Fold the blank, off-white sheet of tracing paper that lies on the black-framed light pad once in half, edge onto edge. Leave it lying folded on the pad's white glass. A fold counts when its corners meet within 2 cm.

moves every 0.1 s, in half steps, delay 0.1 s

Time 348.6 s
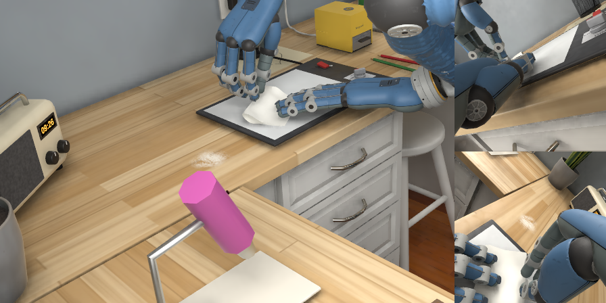C528 R497636576494600504438499422008t526558698i537591700m507592700r478593694e592482611 L547673562459590516583544466046t593335619i547271654m508255662r469269655e561560463

R494516505
R495514504
R496514505 L503502498
R498514504
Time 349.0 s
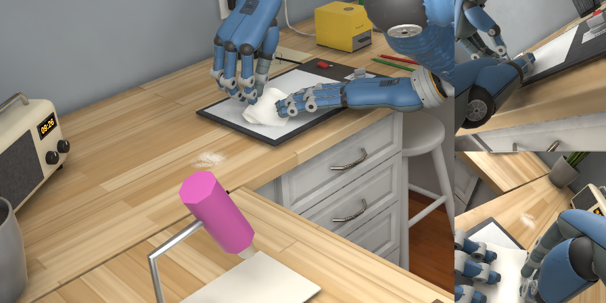C528 R496638576494600504438499422008t526558698i537591700m507592700r478593694e591484611 L547673562459590516583544466046t593335619i547271654m508255662r469269655e561560463

R498514504 L503500498
R500514503 L504500499
R500512503 L504498499
R500512503
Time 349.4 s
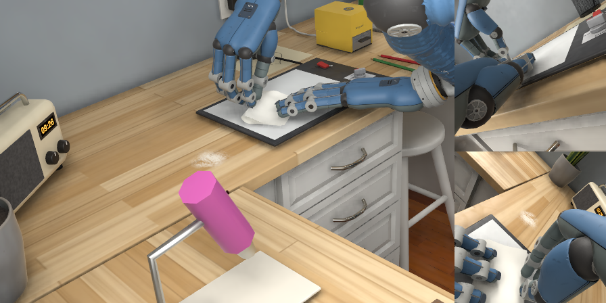C528 R495640576494600504438499422008t526558698i537591700m507592700r478593694e590486611 L547673562459590516583543466046t593335619i547272654m508255662r469269655e560560463

R501512502i500501500 Li500499500m500502503
R501510502 L503500498
R503510500
R504508502
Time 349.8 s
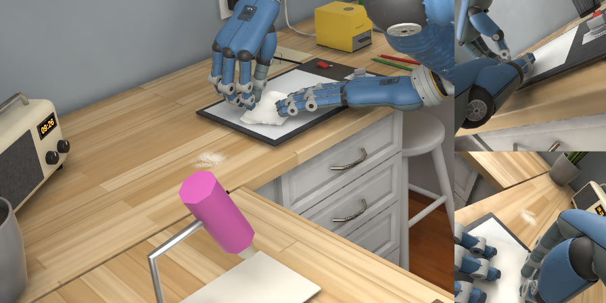C528 R495642577494600504438499422008t526558698i537592699m507592700r478593694e589487611 L547673562460590515584543466046t593335619i547270654m508256663r469269655e560560463

R504508502
hold
Lm500501501
hold
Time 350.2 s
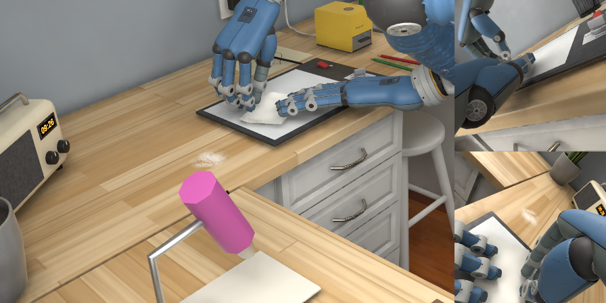C528 R495642577494600504438499422008t526558698i537592700m507592700r478593694e589488612 L547673562460590516584543466046t593335619i547271654m508256664r469269655e560560463

hold
R504504502 Lm500501500
R504510502
R502516503
R502520503
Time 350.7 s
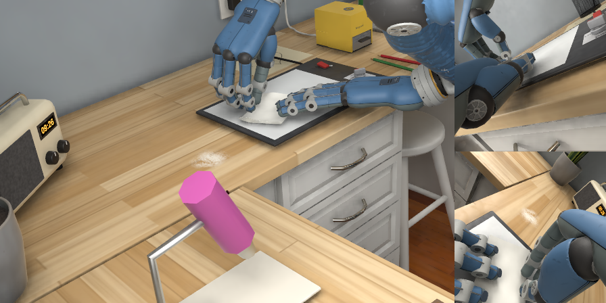C528 R495643577494600504438499422008t526558698i537591699m507592700r478593694e589489612 L548673562460590515584543466046t593335619i547271654m508256663r469269655e560560463

R502522503
R504520505 Lm500499500
R504516505t501499500i500503501m500501500r500501500
R504516505500498500500
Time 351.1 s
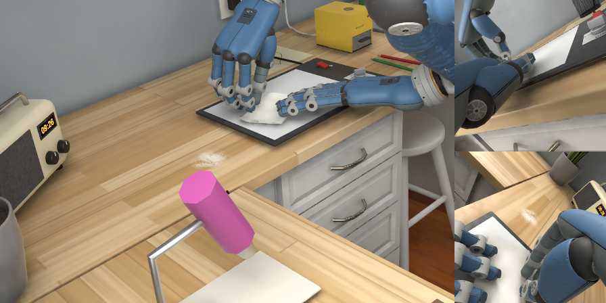C528 R495643576494600503438499422008t526557698i537590699m507592700r478593694e588489612 L548673562460590515584543466046t593335619i547271654m508256663r469269655e560560463

Rt501498500i500505502m500502500r500502500
R505514506501496502500t501498500i500506502
R506514505503494500500t501496500i500509502m500503500r500503500
R506514505503494500500t500495500i500510502r500502500
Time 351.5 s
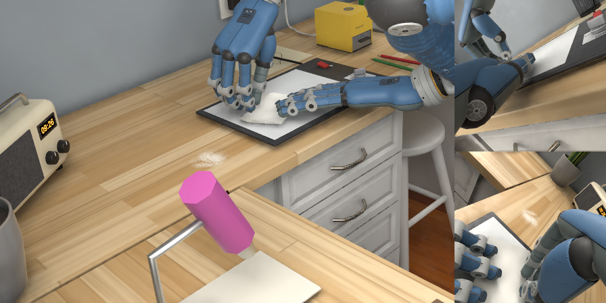C528 R494643576494600502439498421009t527557698i537590699m507594700r478595694e588489611 L548673562460590515584543466046t593335619i547271654m508255663r469269655e560560463

R505514506503494500500t500493501i500513502m500504500r500503500
R504514505503494500500t500493501i500513502
R504512505501494502500t500491501i500516502m500504500r500504500
R505512504501494502500t499489501i500516502
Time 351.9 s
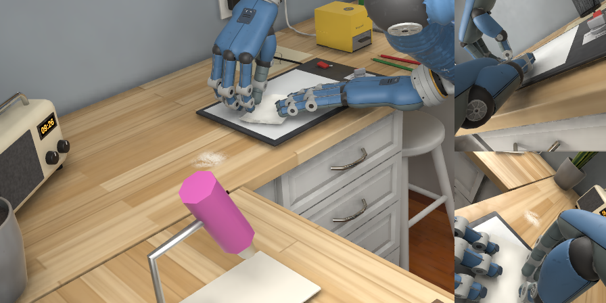C528 R494643577494600502443498418016t527554697i537596698m507598700r478598694e587489610 L548673562460590515584543466046t593335619i547271654m508255663r469269655e560560463

R505514504501494502500t499486501i500518502m500505500r500505500
R505514504503494500500t499487501i501516502
R505514504503494500500t499485501i501517502m500506500r500506500
R505514504502494499500t499486501i501516502
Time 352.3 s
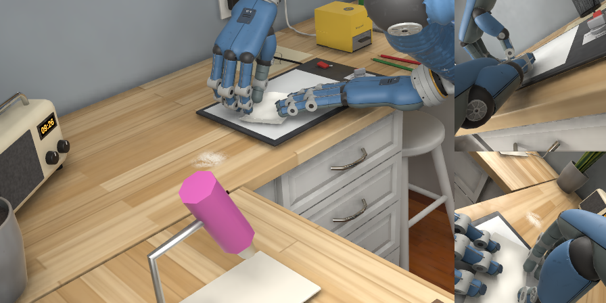C528 R494643577493600502446498416032t527546697i537604699m507603700r478603694e587490610 L548673562460590515584543466046t593335619i547271654m508255663r469269655e560560463

R505514504500494500500t499485501i501519502m500506500r500507500
Ri501518502
R505514504501496502500t500486501i500519502m500507500r500507500
R505514504503496500500i500515501
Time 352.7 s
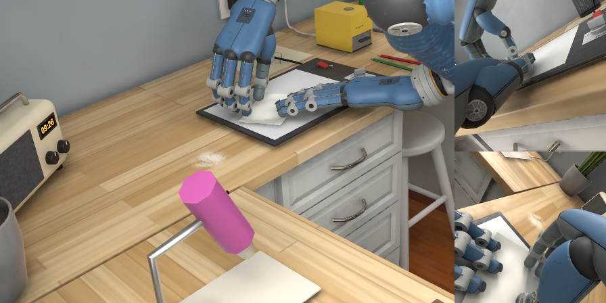C528 R494643577493600501449497414050t526536697i537615699m507609700r478610694e586490609 L548673562460590515584543466046t593335619i547271654m508255663r469269655e560560463

R505514504503496500500t500485501i500517501m500507500r500507500
R505514504503496500500
Rt500486500i500514500m500507500r500507500
R506516505500498500500i500512500
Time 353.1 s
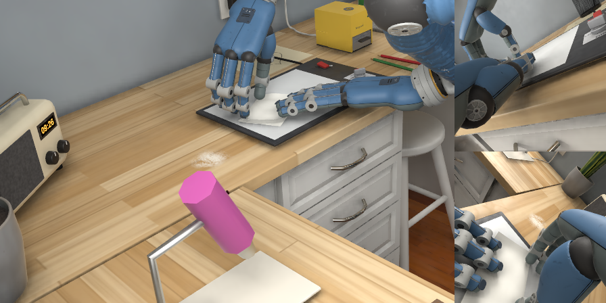C528 R494643577493600502451498413069t526526698i537625700m507616700r478617694e586490609 L547673562460590515584543466046t593335619i547271654m508255663r469269655e560560463

R505514504500498500500t501488500i500513500m500507500r500506500
Rt501490500
R506514505503498500500t501487500i501506499m500506500r500506500
R506514505501498502500i501503499
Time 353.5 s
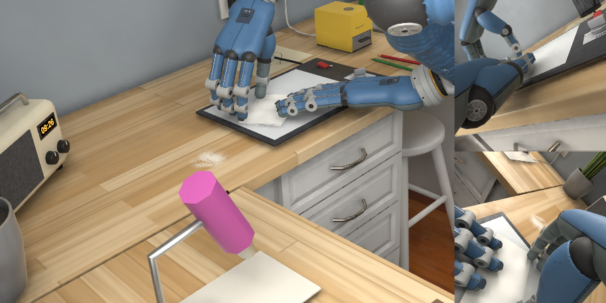C528 R494643577493600501452498412082t526522697i537636700m507624700r478624694e586490608 L547673562460590515584543466046t593335619i547271654m508255663r469269655e560560463

R506514505t501488500i501503500m500505500r500506500
R506514505500498500500i500501500
R506514505500498500500t500487500m500505500r500505500
R506516505500498500500m500503500
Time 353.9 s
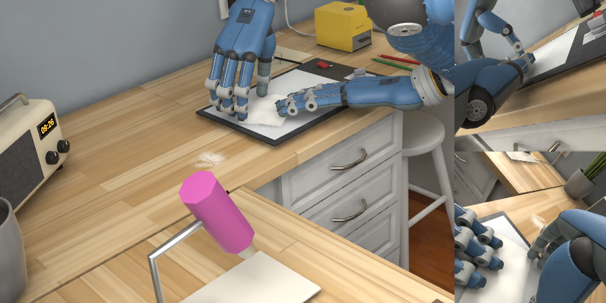C528 R494643577493600502453498412093t527514697i537638699m507629700r478630694e586490608 L548673562460590515584543466046t593335619i547271654m508255663r469269655e560560463

Rt500490500m500504500r500504500
Rt500491500i501500501
R506514508t500491500i501501501m500503500r500503500
R506514508500498500500
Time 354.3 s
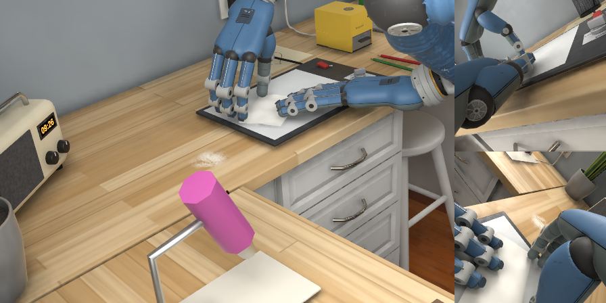C528 R494643577493600501454498411101t527509698i537638699m507633700r478634694e585491608 L548673562460590515584543466046t593335619i547271654m508255663r469269655e560560463

Rt500498500i501500500m500499499r500499500
Rt500509500i500494500m500496499r500495500
Rt500518500i500489500m500494499
Rt500524500i500486500m500494500 Lm500500499
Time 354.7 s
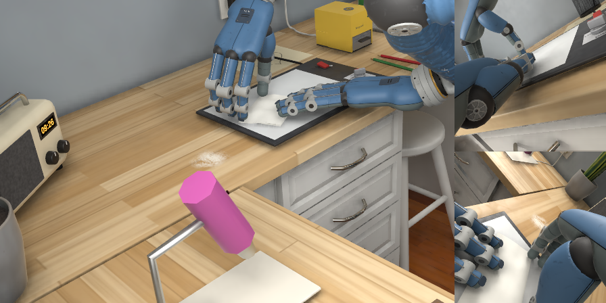C528 R494643577493600501454498411100t527510698i537639699m507632699r478632694e585491607 L548673562460590515584543466046t593335619i547271654m508255663r469269655e560560463

R505516504t500522500r500498500
Rt501515499m500496500r500495500
Rt501508499m500496500r500493500 L502502499
Rt501505500r500493500 Lm500500501
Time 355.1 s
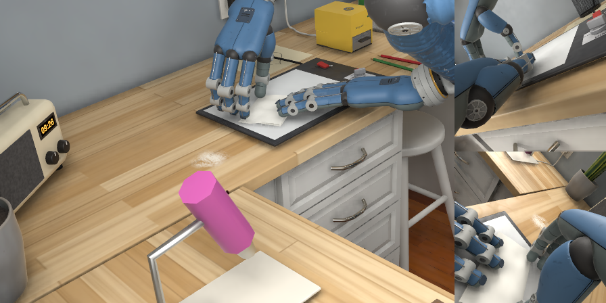C528 R494643577493600501455498411078t526524698i537630699m507625699r478626694e585491607 L548673562460590515584543466046t593335619i547271654m508255662r469269655e560560463

Rt501503500m500497500r500495500
Rt501502500r500496500 Lm500500501
hold
R505516504t500502500i500496500
R506514505t501500500i500498500m500502501r500502500
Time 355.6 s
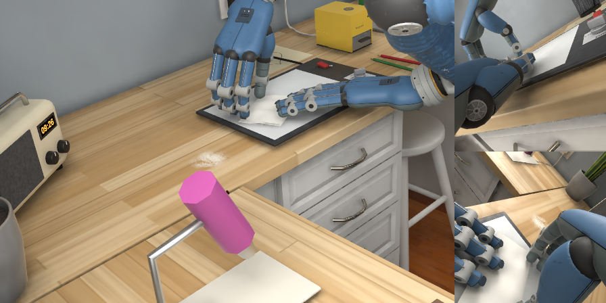C528 R494643577493600501455498411078t526522698i536629699m507622699r478620694e585491607 L548673562460590515584543466046t593335619i547271654m508255662r469269655e560560463

R506512505t500496500i500502500m500508501r500509500 L502500499
Rt500493500i501506500m500512500r500514500
R505510504t500492500i501506500m500511500r500513500
Rt501490501i501507501
Rt501490500i501508500
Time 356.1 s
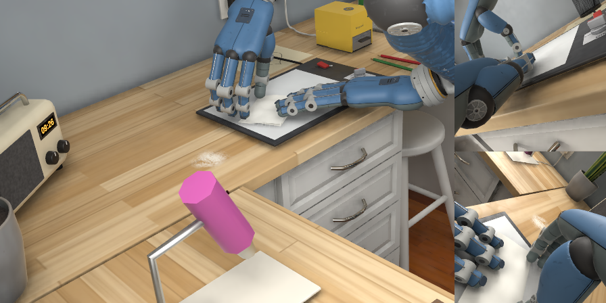C528 R494643577493600501455498411085t526521697i537630699m507633699r478633694e585490607 L547672562460590515584543466046t593335619i547271654m508255662r469269655e560560463

Rt501491500i501508500
R505510504t501491500i500507500
Ri500507500
Rt501493500i500506500m500501500r500502500
